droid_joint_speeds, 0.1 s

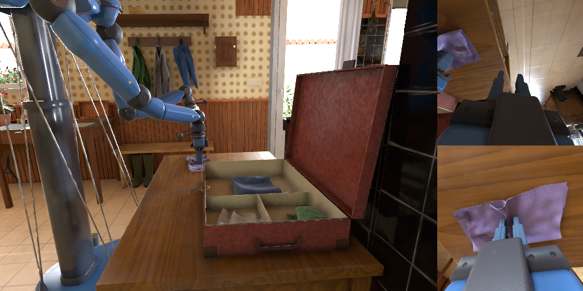R joints -43 34 42 0 -76 39, 469 152 14, 1 0 -100, 9 -100 0, 16. L joints 26 1 111 8 -94 136, 472 369 143, 33 0 -94, 32 94 12, 28. Torso joints 705. Base. Camera 505 -1019 388, 5 97 -24, 100 -6 -2

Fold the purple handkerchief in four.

[0.03, 0.08, -0.14, 0.07, 0.02, -0.05, 0.91, 0.00, 0.01, -0.02, 0.00, 0.00, 0.00, 0.71, 0.000, 0.000, 0.000, 0.00]
